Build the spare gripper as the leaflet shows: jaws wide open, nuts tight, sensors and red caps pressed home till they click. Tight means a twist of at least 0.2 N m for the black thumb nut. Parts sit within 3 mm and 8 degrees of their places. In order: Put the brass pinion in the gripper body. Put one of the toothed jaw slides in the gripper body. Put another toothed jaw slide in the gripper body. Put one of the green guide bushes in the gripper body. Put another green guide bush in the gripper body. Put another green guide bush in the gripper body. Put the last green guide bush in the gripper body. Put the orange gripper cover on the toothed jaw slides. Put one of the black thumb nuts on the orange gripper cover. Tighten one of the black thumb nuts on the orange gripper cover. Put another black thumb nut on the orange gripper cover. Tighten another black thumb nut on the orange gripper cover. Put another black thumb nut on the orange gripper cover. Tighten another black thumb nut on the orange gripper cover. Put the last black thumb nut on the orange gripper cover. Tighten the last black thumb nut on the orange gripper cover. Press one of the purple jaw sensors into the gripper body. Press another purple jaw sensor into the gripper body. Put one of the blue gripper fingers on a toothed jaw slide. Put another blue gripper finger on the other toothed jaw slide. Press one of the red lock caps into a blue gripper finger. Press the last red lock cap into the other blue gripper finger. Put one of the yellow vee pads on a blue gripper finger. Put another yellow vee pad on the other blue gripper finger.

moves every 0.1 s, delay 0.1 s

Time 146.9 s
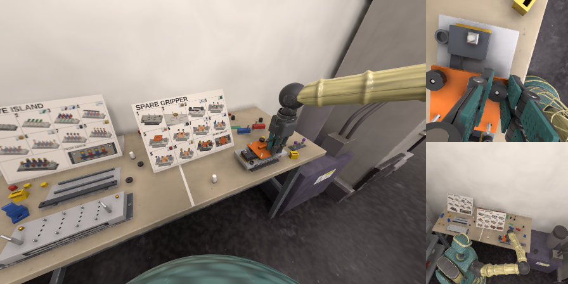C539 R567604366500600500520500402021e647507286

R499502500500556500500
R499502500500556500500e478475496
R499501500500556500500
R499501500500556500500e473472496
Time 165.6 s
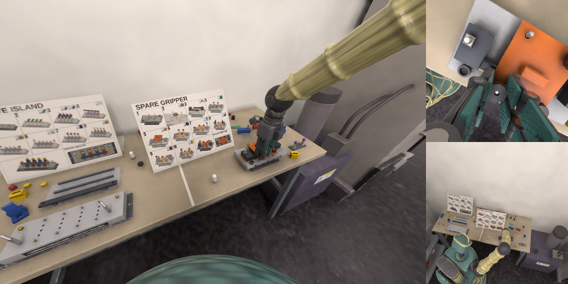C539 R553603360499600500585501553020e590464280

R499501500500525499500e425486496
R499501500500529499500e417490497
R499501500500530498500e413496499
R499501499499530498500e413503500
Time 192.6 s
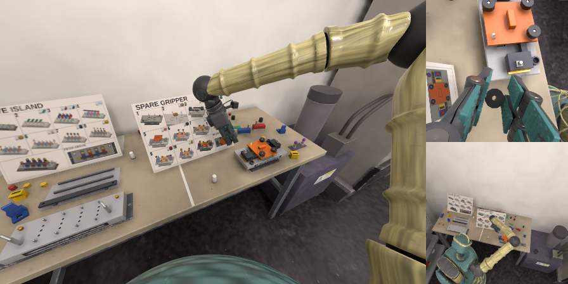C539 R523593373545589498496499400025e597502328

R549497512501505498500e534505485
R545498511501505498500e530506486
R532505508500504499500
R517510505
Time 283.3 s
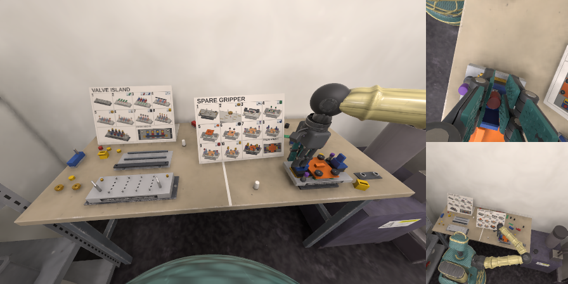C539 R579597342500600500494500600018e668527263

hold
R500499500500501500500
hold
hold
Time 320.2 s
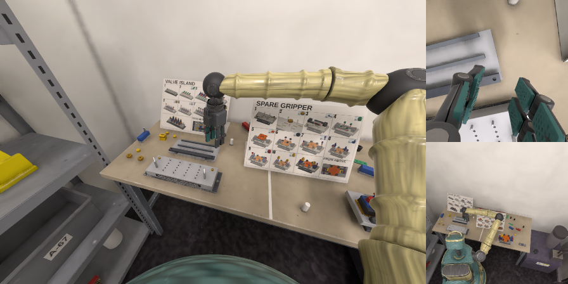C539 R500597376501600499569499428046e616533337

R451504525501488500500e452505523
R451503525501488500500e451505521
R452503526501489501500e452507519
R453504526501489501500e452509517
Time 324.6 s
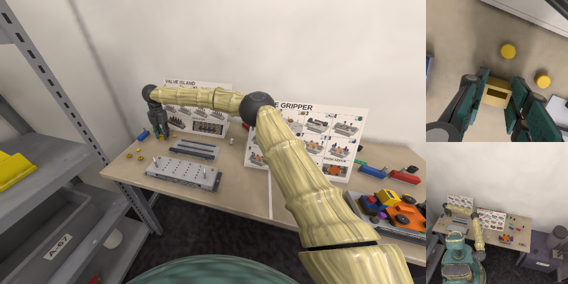C539 R430618415500600500598500478032e536554359

R500490500
R500478499e500490498
R503465498500501500500e502484497
R508461495500502500500e508481497
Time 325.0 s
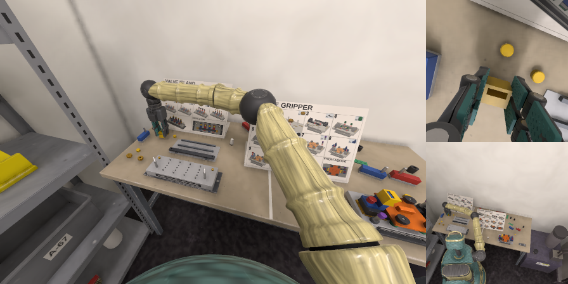C539 R430612415500600500598500478032e536552358

R521465488500504500500e525478498
R535476482500507500500e541480499
R543484478499509500500e550484498
R544491476499509500500e550487497
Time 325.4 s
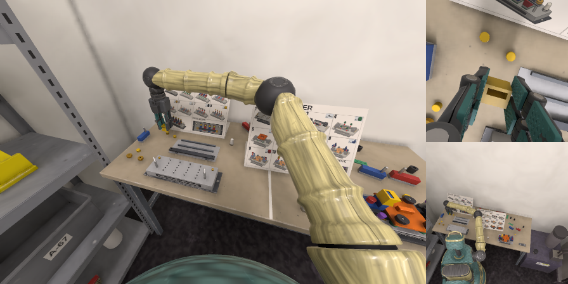C539 R441599409500600502595501470032e547542357

R543493476499509499500e549489495
R544494476498509499500e548490493
R546494476498509500500e550490490
R546494476499510500500e549491488
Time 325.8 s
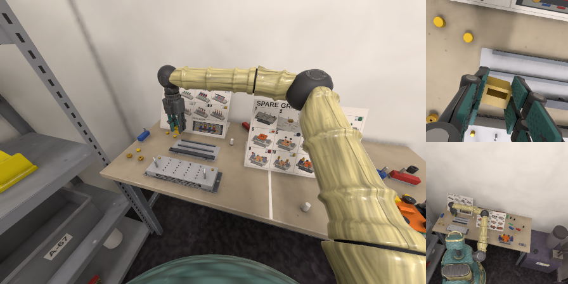C539 R460596398500600501590501457032e570537354

R545494476499510499500e547493487
R545494477499509499500e545494486
R545494477499509500500e546493483
R545495476499509500500e545494481
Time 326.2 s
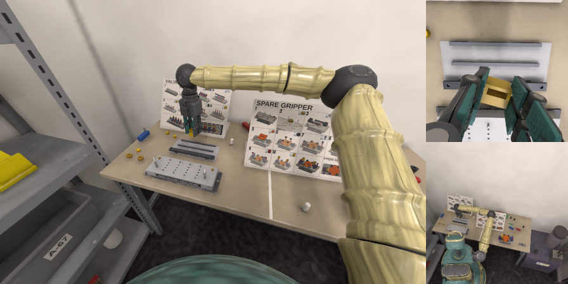C539 R480593387500600501583501445032e591533348

R545494476499509499500e544495479
R544494476499510499500e543496478
R544494476499510500500e543497476
R544494477499509500500e542498474
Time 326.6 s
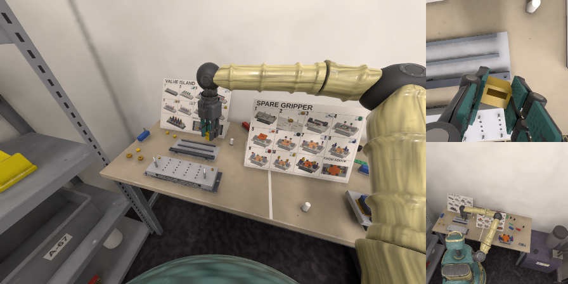C539 R500590376500600501574501433032e611531339

R542495478499508499500e538500475
R536495480499508499500e533500477
R526496486499506499500
R516498491499503499500
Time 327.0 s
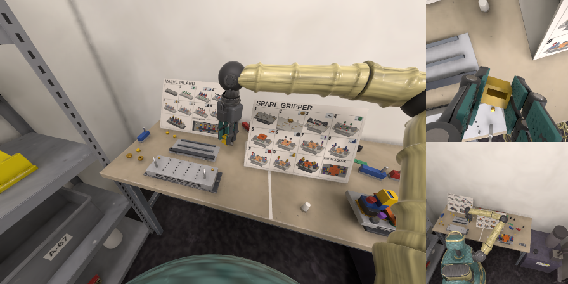C539 R516588367500600501566501424032e628531327

R507500496
R502500499
hold
hold
hold
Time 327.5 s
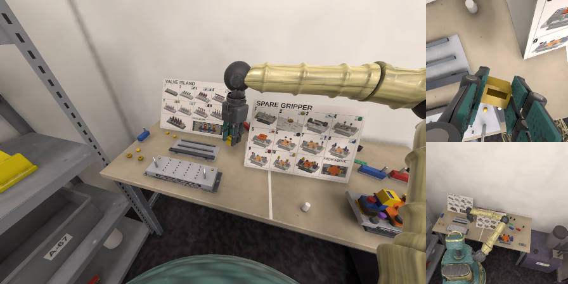C539 R520588365501600500564500424032e632530324

B500500493
B500500480
R501500499500501501500 B500500466
B500500453
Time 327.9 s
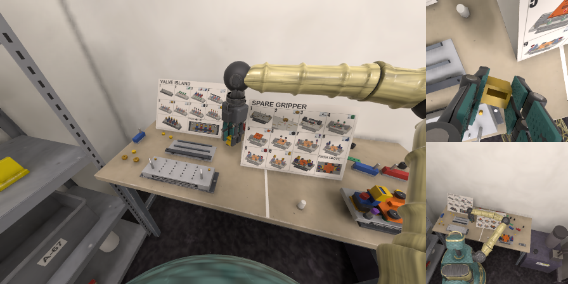C539 R520588365501600500564500423032e630530326

B500500443
R501499500 B500500435
B500500430
B500500428
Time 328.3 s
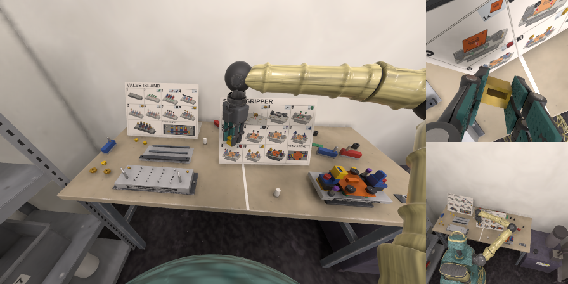C539 R520588365500600500564500423032e630531327

B500500429
B500500434
B500500441
B500500451
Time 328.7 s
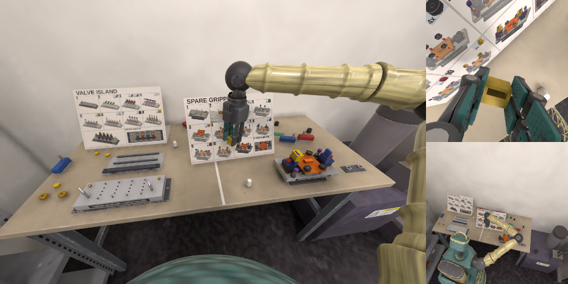C539 R520588365500600500564500423032e630531327

B500500463
R498500500 B500500478
B500500491
R497500500
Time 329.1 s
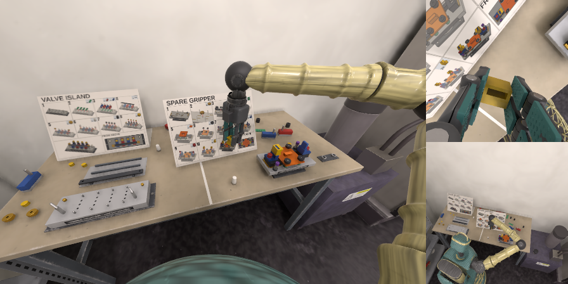C539 R520588365500600500564501423032e632531324

hold
hold
R501499500
R507494500500501500500
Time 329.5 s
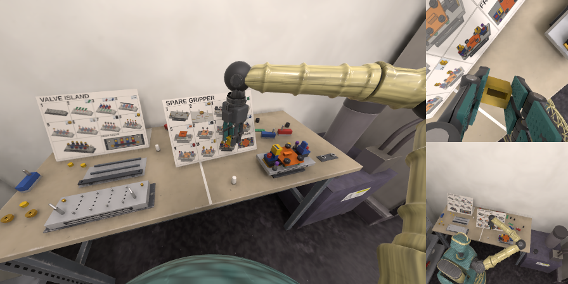C539 R520588365500600500564500423032e632530324

R517490500500503500500
R533490500500506500500e524504480
R546494500500508500500e533510473
R553496501500508500500e536512468
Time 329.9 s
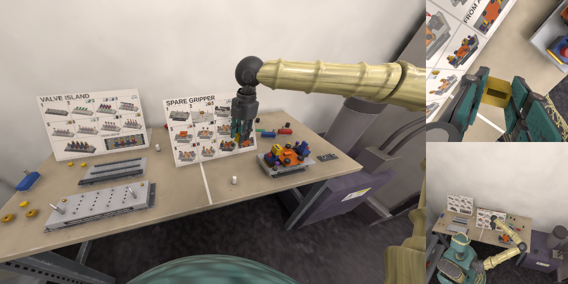C539 R530584365500600500559501419032e638531319

R554496501500508499500e535512467
R553496501500509499500e532512467
R554496500500510499500e530513466
R555497500499509499500e529514465
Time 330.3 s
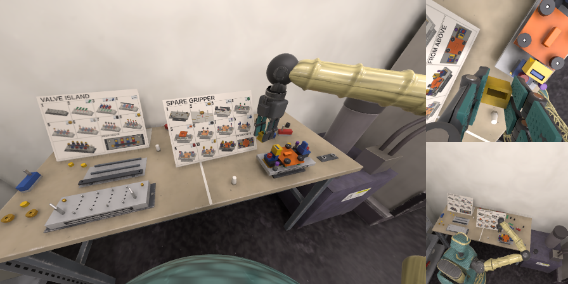C539 R554583365499600501547501412032e654537303

R555497501500509499500e526515466
R554496501500509499500e524516467
R553496501500509499500e521516469
R552496501500509499500e519515470
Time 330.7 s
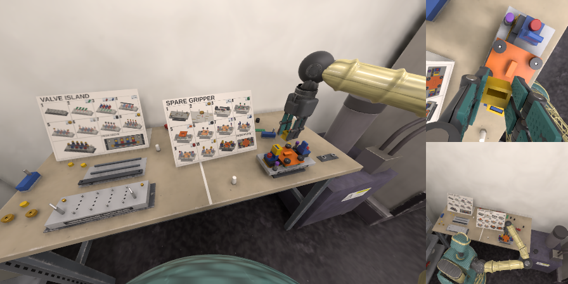C539 R578581365499600500535501406032e666544288

R548498501500508499500e516514473
R534504501500506499500
R518510500
R506509501500501499500
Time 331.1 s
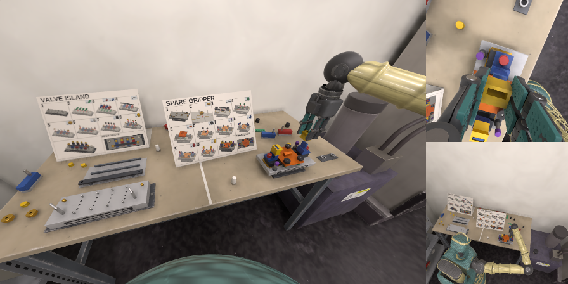C539 R596583365499600500525501403032e672550276

R501504500
hold
hold
hold
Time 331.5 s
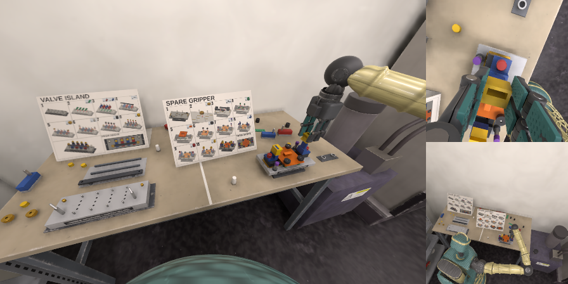C539 R597585365500600500524500403032e673551275

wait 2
R498502499
R497504498500501500500
R498504498
R499503499
R500504500
